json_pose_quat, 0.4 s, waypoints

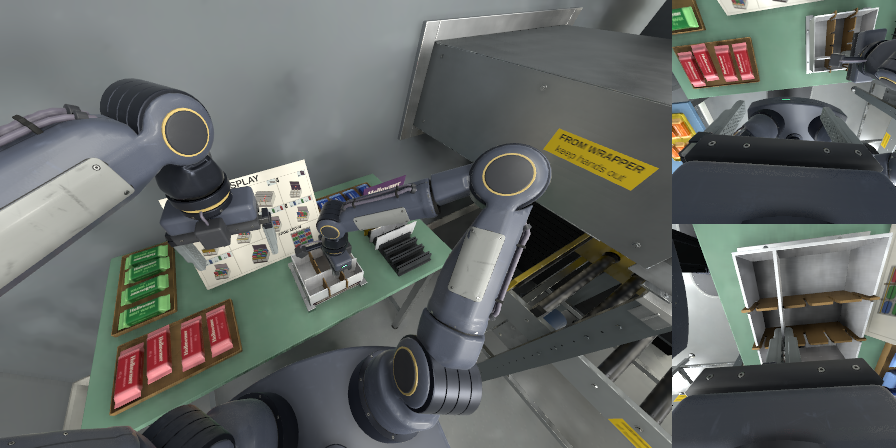R 375 -111 939, 0 0 -100, 98 19 0, 2. L 300 81 1211, 0 0 -100, 0 -100 0, 110. Base. Camera 47 -22 1533, 64 -18 -75, -27 -96 0
{"right": {"position": [0.375, -0.111, 0.939], "rotation": [0.001, 0.638, 0.770, -0.001], "gripper": 0.002}, "left": {"position": [0.300, 0.081, 1.211], "rotation": [0.000, -1.000, 0.000, 0.001], "gripper": 0.110}, "base": [0.000, 0.000, 0.000]}

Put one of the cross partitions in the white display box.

{"right": {"position": [0.375, -0.111, 0.921], "rotation": [0.001, 0.638, 0.770, 0.000], "gripper": 0.000}}
